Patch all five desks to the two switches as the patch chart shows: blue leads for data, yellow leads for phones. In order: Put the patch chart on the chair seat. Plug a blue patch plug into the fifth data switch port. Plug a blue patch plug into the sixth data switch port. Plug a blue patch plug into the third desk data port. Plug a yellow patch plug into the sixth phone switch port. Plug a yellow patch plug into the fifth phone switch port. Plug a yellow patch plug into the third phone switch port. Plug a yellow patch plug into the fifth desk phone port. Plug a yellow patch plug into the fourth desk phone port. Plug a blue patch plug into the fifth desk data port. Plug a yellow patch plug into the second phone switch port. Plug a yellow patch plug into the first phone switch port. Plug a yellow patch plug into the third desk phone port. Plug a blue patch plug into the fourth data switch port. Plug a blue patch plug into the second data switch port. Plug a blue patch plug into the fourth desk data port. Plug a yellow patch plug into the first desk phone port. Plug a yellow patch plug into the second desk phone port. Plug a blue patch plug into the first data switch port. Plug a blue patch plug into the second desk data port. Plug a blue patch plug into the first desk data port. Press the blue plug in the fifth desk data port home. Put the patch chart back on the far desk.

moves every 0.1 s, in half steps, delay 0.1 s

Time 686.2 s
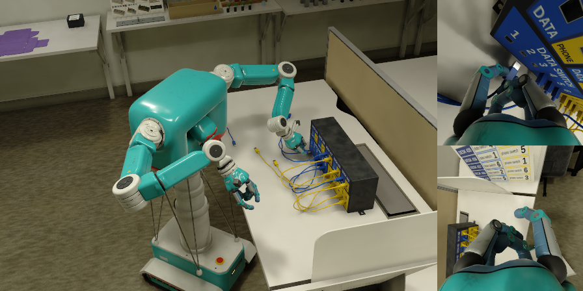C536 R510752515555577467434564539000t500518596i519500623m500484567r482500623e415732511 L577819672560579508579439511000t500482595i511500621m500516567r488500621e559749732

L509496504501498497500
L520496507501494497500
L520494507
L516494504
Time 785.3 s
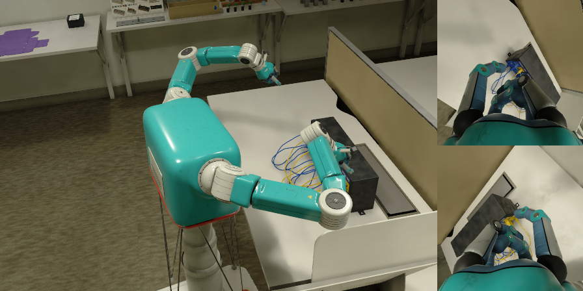C536 R596755559563577512425564486000t500518595i518500623m500484567r481500623e565731483 L547738696560576524571436528000t500482595i519500623m500516567r481500623e452715715

R498466499e497472501 L498464499e500474500
R498464499e497470501 L498462499e503474499
R498462499e497470501 L498462499e503472499
R498462499e497470501 L498464499e500472500
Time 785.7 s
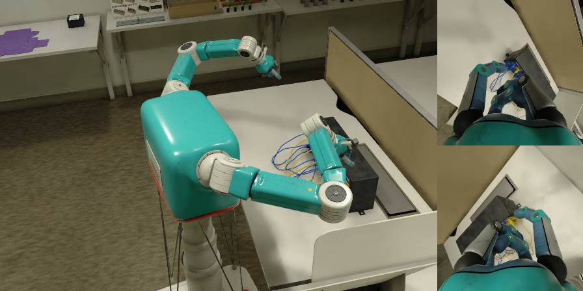C536 R596747559563577512425564486000t500518595i518500623m500484567r481500623e564724483 L547730696560576524571436528000t500482595i519500623m500516567r481500623e452708714

R498460499e497468503 L498460499e503470499
R500456500e497464501 L498456499e503468499
R500454500e499462502 L498452499e504464500
R498458499e499468502 L498458499e504470500
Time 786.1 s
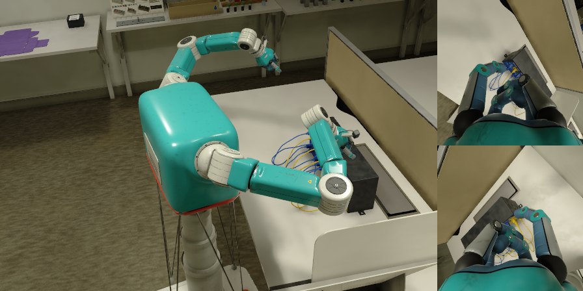C536 R596739559563577512425564486000t500518595i518500623m500484566r481500623e564717483 L547722696560576524571435528000t500482595i519500623m500516567r482500623e452702714

R498464499e499474504 L498464499e504476500
R498470499e497476501 L498470499e503480499
R498478499e497482501 L498480499e502484501
Re497494501 Le502496501
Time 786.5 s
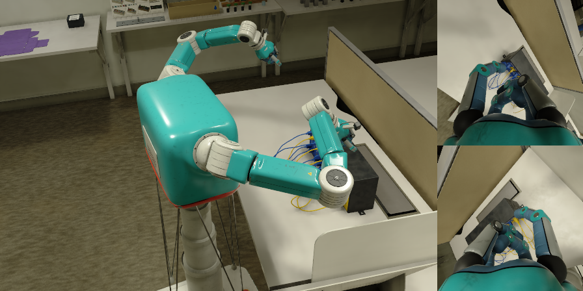C536 R596731559563577512425564486000t500518595i518500623m500484567r481500623e563711483 L547715696560577524571436528000t500482595i519500623m500516567r481500623e453696714

hold
hold
hold
L498494499
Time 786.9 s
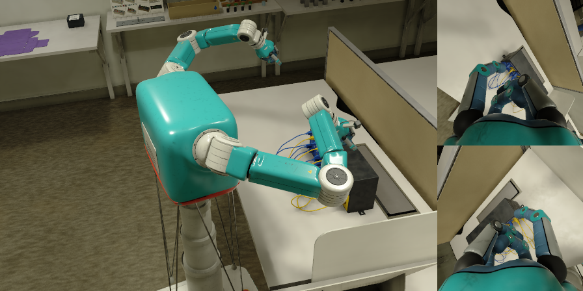C536 R596731559563577512425564486000t500518595i518500623m500484567r481500623e563710483 L547714696560576524571436528000t500482596i519500623m500516567r482500623e453696714

Rt500488514i502500501m500514542r499500501
Rt500460527i510500501m500541556r490500501
Rt500451524i518500500m500548553r482500500
Rt500458511i520500500m500553532r477500500
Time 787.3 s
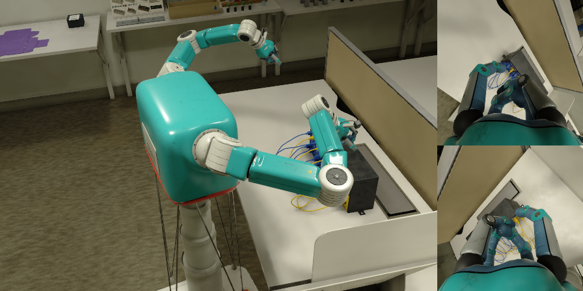C536 R596731559563577512425564486000t500492618i523500624m500495604r477500623e563710483 L547714696560576524571436528000t500482595i519500623m500516567r481500623e453696714

Rt500464502i525500500m500547509r473500499
Rt500471501i529500499m500535503r472500499
Rt500469500i530500500m500535501r471500500
Rt500478500m500523500
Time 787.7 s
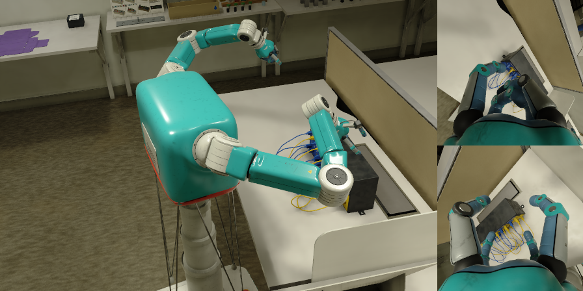C536 R596731559563577512425564486092t500446624i554500624m500552624r445500624e563710483 L547714696560576524571436528000t500482595i519500623m500516567r481500623e453696714

Rt500488499
R498498493499502502500t500502500i495500499m500495499r506500499
R496502471500506506500t500518499i490500499m500490499r511500499
R494506444500512511500t500516499i490500499m500490499r510500499
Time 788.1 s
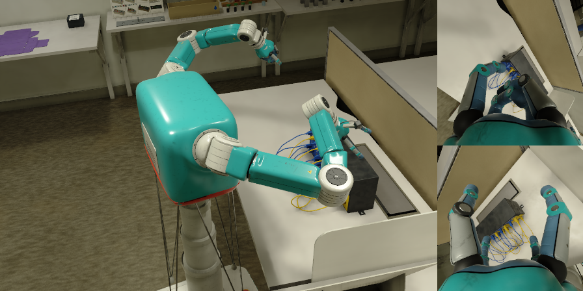C536 R596731558562577511424563487118t500433624i565500624m500564624r435500624e563710483 L547714696560576524571436528000t500482595i519500623m500516567r482500623e453696714

R491512413500518517500i490500500m500490500r511500500
R489516391500522522500i489500500m500488500r512500500
R490516382501524524500t500502500i490500500r505500500
R489518380503524525500t500503500i496500500m500496500r505500500
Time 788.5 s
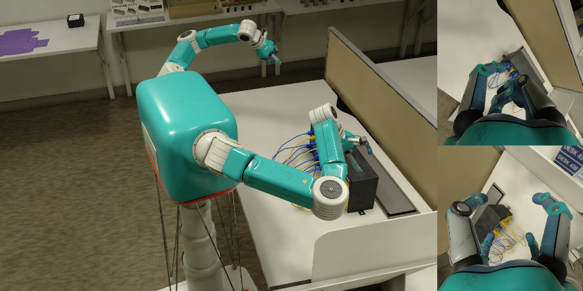C536 R594735538552585503415552499091t500447623i552500623m500551623r449500623e557709470 L547714696560576524571436528000t500482595i519500623m500516567r482500623e453696714

R489520380505524526500t500506500i497500500m500497500r504500500
R488520382505522526500t500500501i493500500m500492500r508500500
R488518382506522524500t500510500i477500497m500477497r523500497
R488518382506524524500t500500499i499500500m500499500r502500500
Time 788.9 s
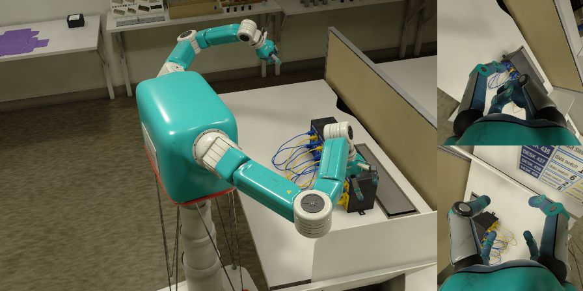C536 R591740512535594499408535516080t500450624i545500623m500544623r455500623e543704450 L547714696560576524571436528000t500482596i519500623m500516567r481500623e453696714

R488520382508524524500t500501499i506500500m500507500r494500500
R491522380510524523500t500498500r489500501
R492522379511522521500
R490524378511522521500
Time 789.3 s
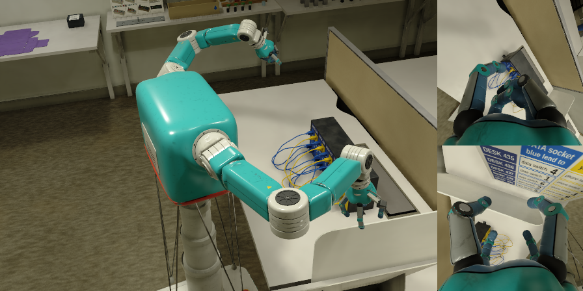C536 R589746486518598501408517534079t500453623i545500623m500545623r455500623e527690438 L547714696560576524571436528000t500482595i519500623m500516567r482500623e453696714

R491522380511522521500
R492518383512522520500
R493514396512520518500
R493512414511516515500
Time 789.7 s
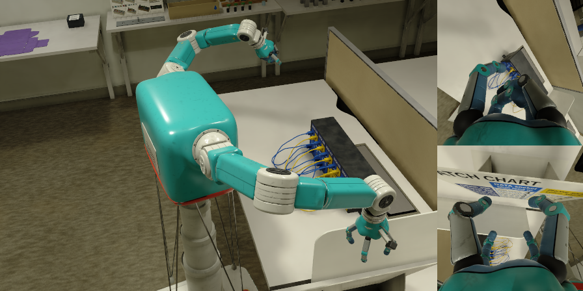C536 R587750460504600508413499550080t500453623i546500623m500547623r454500623e519673439 L547714696560576524571436528000t500482595i519500623m500516567r482500623e453696714

R492510437509512510500
R494504459504508506500
R497500481
hold
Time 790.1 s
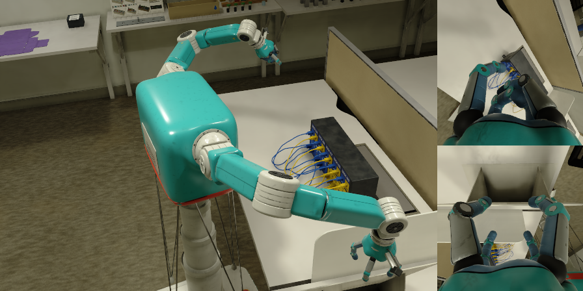C536 R586753448498599514418490556080t500453623i546500623m500547623r453500623e519675438 L547714696560576524571435528000t500482595i519500623m500516567r482500623e453696714

hold
hold
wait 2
R500496500
hold
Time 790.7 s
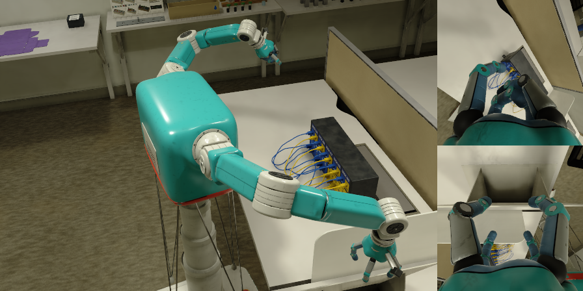C536 R586753448498599513418491556080t500453623i546500623m500547623r453500623e519675438 L547714696560576524571436528000t500482595i519500623m500516567r481500623e453696714

R500496500
hold
hold
R500500500
R502516501
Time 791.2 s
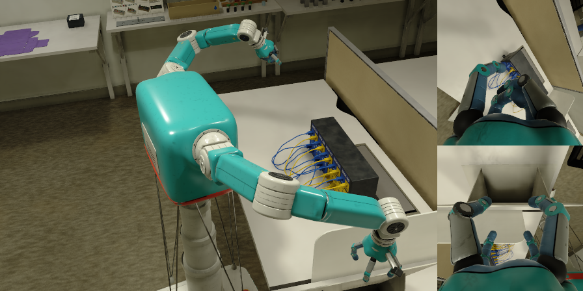C536 R586753448498599513418491556080t500453623i546500623m500547623r453500623e519676438 L547714696560576524571435528000t500482595i519500623m500516567r481500623e453696714

R503536503500498500500
R502554505e506550490
R500560506
R499548508
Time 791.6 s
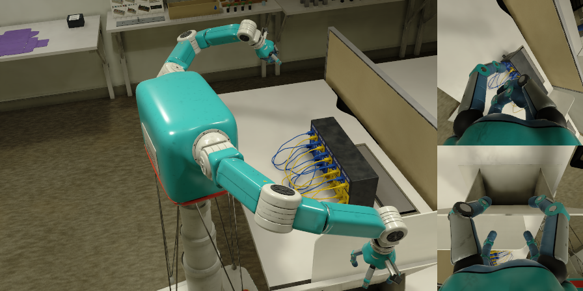C536 R587762449497599513417490555080t500453623i546500623m500547623r453500623e520684436 L547714696560576524571436528000t500482595i519500623m500516567r481500623e453696714

R500530506500500500500
R501512503
hold
hold
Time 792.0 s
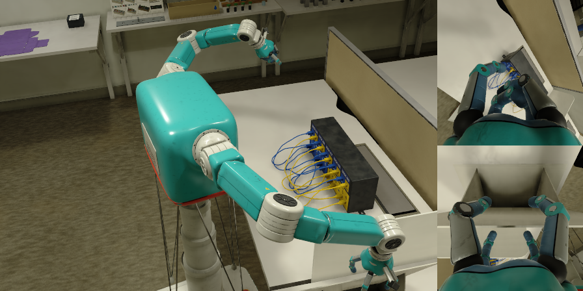C536 R587768450497599513417490555080t500453623i546500623m500547623r453500623e521690435 L547714696560576524571435528000t500482596i519500623m500516567r481500623e453696714

R498496499
Rt500504500i496500500m500496500r504500500
Rt500505500i495500500m500495500r505500500
Rt500505500i495500500m500495500r505500500
Rt500505500i495500500m500495500r505500500
Rt500505500i495500500m500495500r505500500
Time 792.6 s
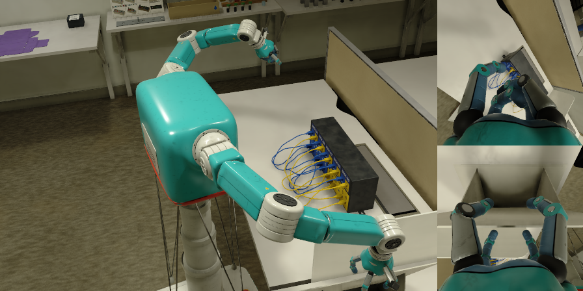C536 R587768450497599513417490555072t500457623i543500623m500543623r457500623e521690435 L547714696560576524571435528000t500482595i519500623m500516567r481500623e453696714

Rt500505500i495500500m500495500r505500500
Rt500505500i495500500m500495500r505500500
Rt500505500i495500500m500495500r505500500
Rt500505500i495500500m500495500r505500500
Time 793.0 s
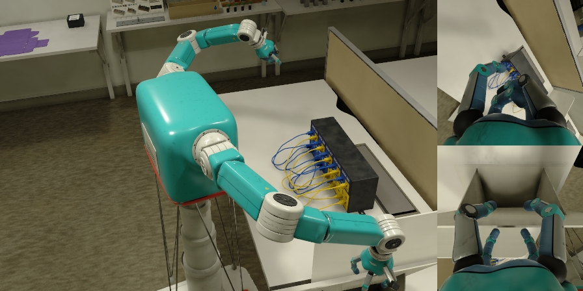C536 R587768450497599513417490555060t500463623i537500623m500537623r463500623e521690435 L547714696560576524571435528000t500482596i519500623m500516567r481500623e453696714

Rt500505500i495500500m500495500r505500500
Rt500505500i495500500m500495500r505500500
Rt500505500i495500500m500495500r505500500
Rt500505500i495500500m500495500r505500500
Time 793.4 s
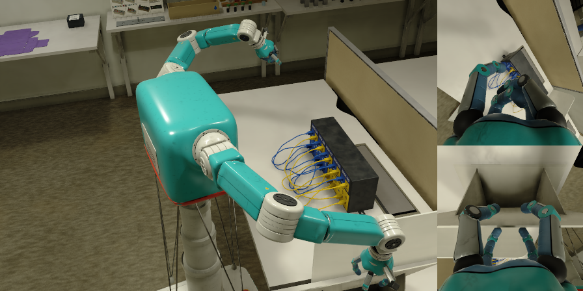C536 R587768450497599513417490555048t500470623i531500623m500532623r468500623e521690435 L547714696560576524571436528000t500482595i519500623m500516567r482500623e453696714

Rt500505500i495500500m500495500r505500500
Rt500505500i495500500m500495500r505500500
Rt500505500i495500500m500495500r505500500
Rt500505500i495500500m500495500r505500500
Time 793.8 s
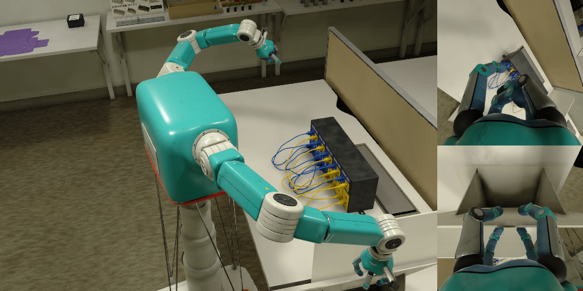C536 R587768450497599513417490555036t500476623i526500623m500526623r474500623e521690435 L547714696560576524571436528000t500482595i519500623m500516567r481500623e453696714

Rt500505500i495500500m500495500r505500500
Rt500505500i495500500m500495500r505500500
Rt500505500i495500500m500495500r506500500
Rt500505500i495500500m500495500r506500500
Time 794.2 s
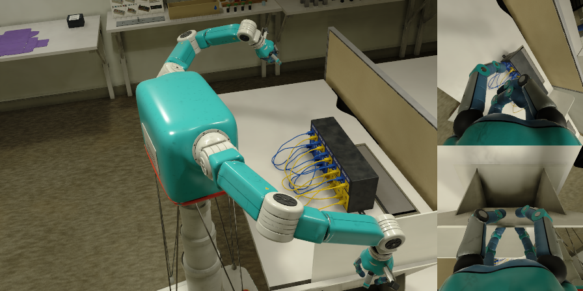C536 R587768450497599513417490555025t500482623i520500623m500520623r480500623e521690435 L547714696560576524571435528000t500482595i519500623m500516567r481500623e453696714

Rt500505500i495500500m500495500r506500500
Rt500505500i495500500m500495500r506500500
Rt500505500i494500500m500495500r501500500
Rt500505500i494500500m500494500r501500499
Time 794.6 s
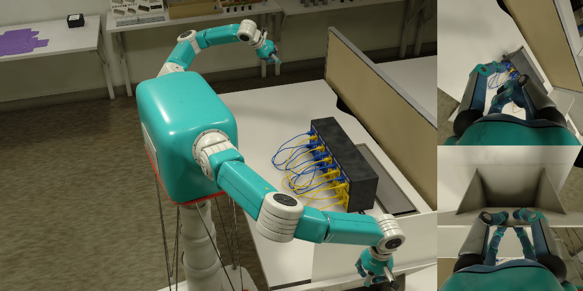C536 R587768450497599513417490555013t500488623i515500623m500515624r485500624e521690435 L547714696560576524571436528000t500482595i519500623m500516567r481500623e453696714

Rt500506500i494500500m500498500
Rt500500499i494500499m500499499
Ri494500500
Rt500506497i495500497m500492497r505500498
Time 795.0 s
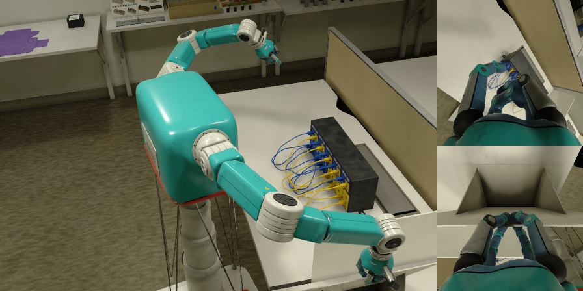C536 R587768450497599513417490555009t500491624i509500624m500514624r486500623e521690436 L547714696560576524571436528000t500482596i519500623m500516567r481500623e453696714

Rt500512494i488500492m500484492r513500493
Rt500517491i480500486m500476486r521500488
R498498499t500518490i478500484m500474484r523500486
R497496503t500516491i480500486m500476486r520500488
R496492511t500517489i478500484m500475484r522500486
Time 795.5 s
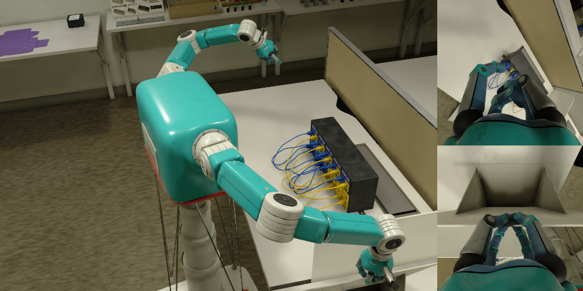C536 R587768451497599514417490555007t500493623i507500623m500513624r487500623e521690435 L547714696560576524571436528000t500482595i519500623m500516567r481500623e453696714

R494486526
R491480539
R489476545t500517490r521500487
R490476548
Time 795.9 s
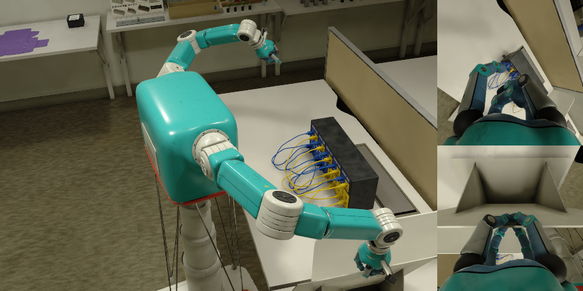C536 R586766456497599514417490555005t500493623i507500623m500512624r488500622e521688436 L547714696560576524571435528000t500482596i519500623m500516567r481500623e453696714

R490478548t500514492i481500487m500480488r517500490
R488480547t500512494i485500490m500484491r513500493
R489482545
R489482545t500512493i484500490
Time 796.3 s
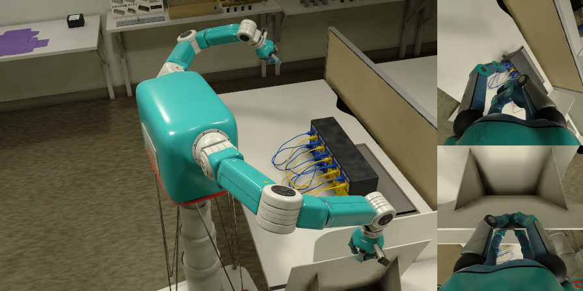C536 R584762466497599514417490555003t500494623i507500623m500510623r490500622e521684436 L547714696560576524571436528000t500482595i519500623m500516567r482500623e453696714

R490482543
R492476538t500513492i483500489m500484491r513500492
R494460528t500514491i481500487m500483489r515500490
R496444516t500515490i479499485m500481487r517499489
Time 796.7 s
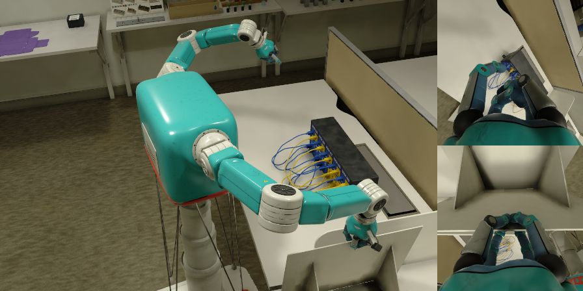C536 R582759475497599513417490555002t500494623i507500623m500510623r490500622e521684437 L547714696560576524571436528000t500482595i519500623m500516567r481500623e453696714

R497430507t500516489i478499484m500480486r518499488
R499422502t500516490i478499485
R499408502i479499485m500480487r518499488
R497396501
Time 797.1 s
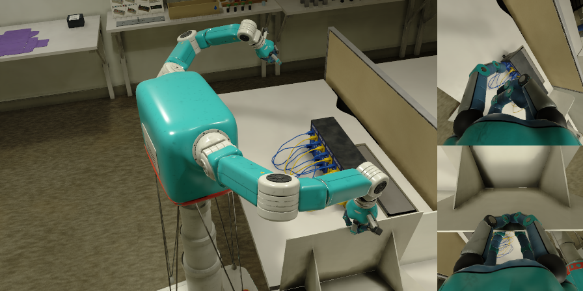C536 R582745477498599513417491555001t500494623i506500623m500509622r490500622e520676439 L547714696560576524571435528000t500482595i519500623m500516567r482500623e453696714

R497386503
R497388501
R502396501i479499485r518499489
R502404501i479499485m501481488r518499489e520546486
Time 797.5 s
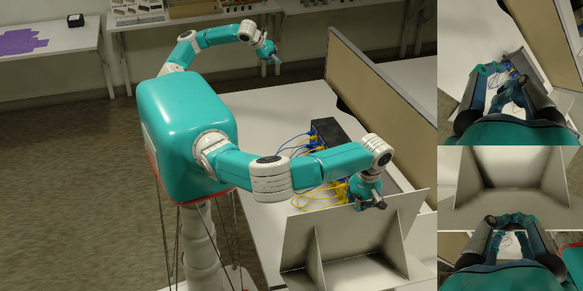C536 R582723478498599513417491555001t500494623i506500623m500509623r490500622e517666441 L547714696560576524571435528000t500482595i519500623m500516567r482500623e453696714

R500412500i479499485m501481488r517498489e541580484
R497418501500498500500i478498485m501481488r517498489
R497420503i478498485m501481488r517498489
R494428510499496502500i478498485m501481488r517498489e536504518
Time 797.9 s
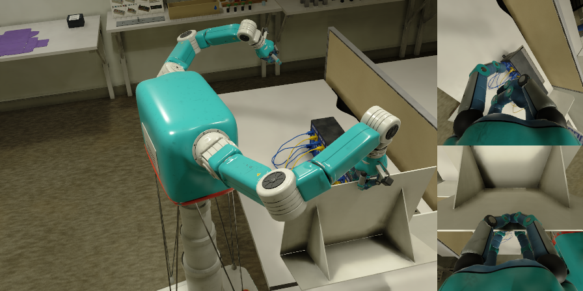C536 R582704478498599514417490555002t500494623i506500623m500509623r490500622e523677440 L547714696560576524571436528000t500482596i519500623m500516567r481500623e453695714

R492446520499492502500i478498485m501481488r517498489e516482515
R490460526500490500500i478498485m501481488r517498489e509470514
R491462529501490498500i478498485m501481488r517498489e506470513
R490462531501490498500i478498484m501481488r517498488e506472513
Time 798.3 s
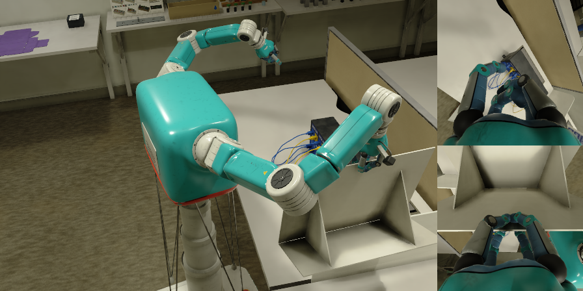C536 R581693482496599513414490551002t500494623i506500623m500509623r490500622e529675443 L547714696560576524571435528000t500482595i519500623m500516567r481500623e453696714

R481466553500482500500i478498484m502481488r517498488e514474518
R472474583500470500500i478498484m502481488r517497489e528482526
R469482602501464498500i478497484m502481488r517497489e541490533
R469490606500464500500t501516489i478497484m502481488r517497489e549494540
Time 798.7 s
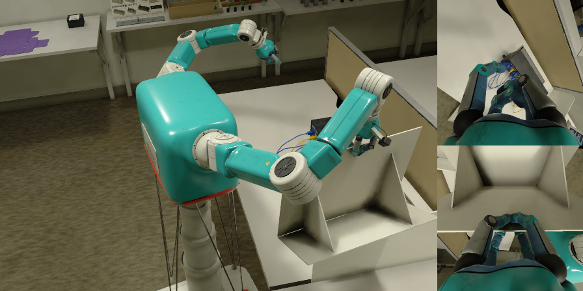C536 R577687494495599512408490538001t500494623i506500623m500509623r491500621e532670447 L547714696560576524571435528000t500482595i519500623m500516567r482500623e453696714

R470496604502464501500t501516489i478497484m502481488r517497489
R471498602502464501500t501516489i478497484m502481488r517497489e548490549
R470498604502464501500i478497484m502482488r517497489e545482556
R467498605500464500500t501516490i478497484m502482489r517497489e541476561
